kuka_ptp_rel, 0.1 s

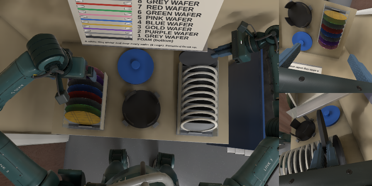R joints 83 43 -77 52 -50 91 -73, 569 -250 1077, -9 75 -66, 98 -4 -17, 8. L joints 119 45 -82 96 -64 115 -122, 405 217 1267, 0 0 -100, 0 100 0, 110. Torso joints 447. Base. Camera 246 14 1957, 17 1 -98, 6 -100 0

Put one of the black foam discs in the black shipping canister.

R: PTP_REL {A1 -3.54, A2 1.86, A3 1.40, A4 4.57, A5 3.93, A6 -5.52, A7 5.43}
R: GRIP(0.5)
L: PTP_REL {A1 0.03, A2 0.01, A3 0.02, A4 0.08, A5 0.04, A6 0.00, A7 0.09}
